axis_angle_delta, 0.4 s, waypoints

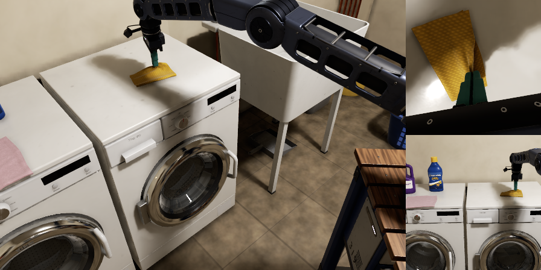R 985 -676 893, 3 -4 -100, 45 -89 5, 2. Camera 661 478 1532, 10 -75 -65, -99 -10 -4

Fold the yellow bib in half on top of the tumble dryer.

position: 0.0 0.5 0.9; rotation: 0.04 0.62 -0.79 0.7; gripper: 0.0
